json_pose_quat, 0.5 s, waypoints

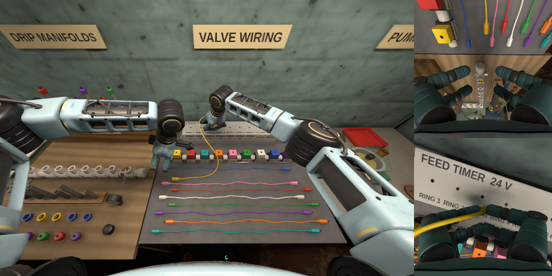R 631 -28 102, 27 11 -96, 31 -95 -2, 4, tips 19 -9 105, 19 11 107, -19 4 111, -19 -4 111. L 408 167 154, 1 34 -94, -100 0 -1, 35, tips 19 25 110, 19 -26 110, -19 -26 110, -19 25 110. Base. Head 0 49. Camera 133 1 591, 66 0 -75, 0 -100 0
{"right": {"position": [0.631, -0.028, 0.102], "rotation": [0.036, -0.977, -0.155, -0.146], "gripper": 0.004, "thumb": [0.019, -0.009, 0.105], "index": [0.019, 0.011, 0.107], "middle": [-0.019, 0.004, 0.111], "ring": [-0.019, -0.004, 0.111]}, "left": {"position": [0.408, 0.167, 0.154], "rotation": [0.124, -0.696, 0.697, 0.120], "gripper": 0.035, "thumb": [0.019, 0.025, 0.110], "index": [0.019, -0.026, 0.110], "middle": [-0.019, -0.026, 0.110], "ring": [-0.019, 0.025, 0.110]}, "base": [0.000, 0.000, 0.000], "head": [-0.001, 0.850]}

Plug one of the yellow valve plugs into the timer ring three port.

{"right": {"position": [0.638, -0.021, 0.101], "rotation": [0.057, -0.984, -0.063, -0.156], "gripper": 0.000, "thumb": [0.019, 0.005, 0.094], "index": [0.019, -0.012, 0.082], "middle": [-0.019, -0.022, 0.077], "ring": [-0.019, 0.022, 0.077]}, "left": {"position": [0.408, 0.167, 0.153], "middle": [-0.019, -0.025, 0.109], "ring": [-0.019, 0.025, 0.109]}}
